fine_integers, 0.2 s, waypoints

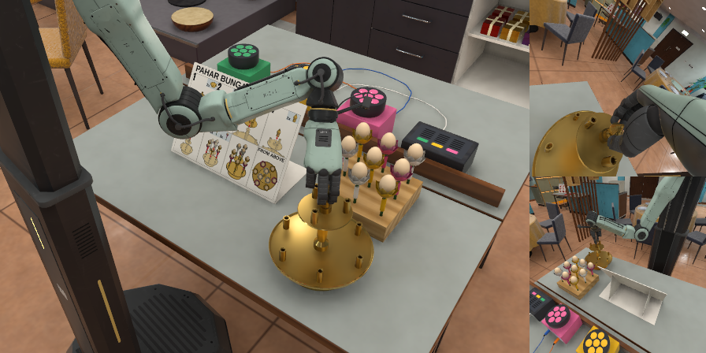R 331 -450 257, 0 0 -100, -75 -66 0, 21, tips 18 35 149, 31 76 150, 8 74 150, -13 51 68. Base. Camera -371 -978 1060, 52 54 -66, 72 -69 0
33108,-45037,25736,28577,-12982,2,2142,1826,3455,14897,3070,7604,14992,810,7411,14977,-1342,5131,6791,0,0,0

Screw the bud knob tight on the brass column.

33238,-45169,25694,28590,-12964,-19,2281,1841,3433,14881,3055,7693,14968,814,7494,14958,-1340,5134,6783,-1,1,-1
